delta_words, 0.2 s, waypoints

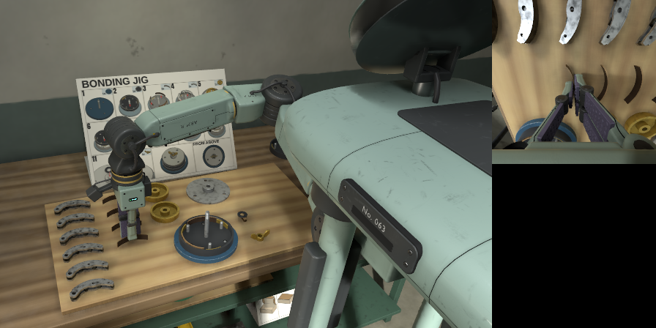R -207 688 795, 0 100 0, -44 0 90, 2. Base. Camera 726, 4 52 85, 100 -8 0

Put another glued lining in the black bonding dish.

R up 15 close 2 B500500500
